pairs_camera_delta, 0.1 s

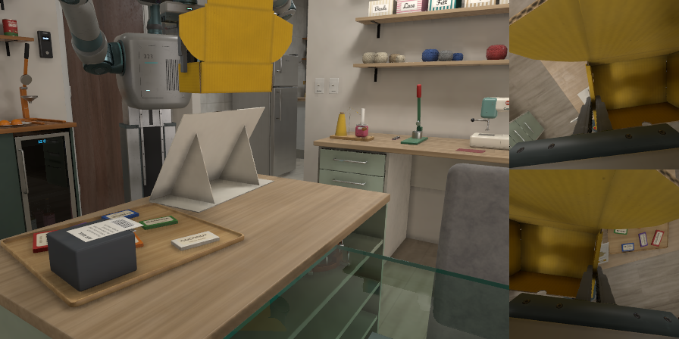R -186 -281 1100, 0 98 21, -85 11 -52, 9. L 3 -305 1211, 0 98 21, -85 11 -52, 9. Base. Camera 345, 0 -98 -21

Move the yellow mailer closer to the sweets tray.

R: position x=+0 y=+0 z=+0 rotation rx=-0.1 ry=-0.1 rz=+0.1 grip=-3 | L: position x=+0 y=+0 z=+0 rotation rx=-0.1 ry=+0.0 rz=+0.1 grip=-3 | base forward=+21 left=-60 turn_left=+4.6
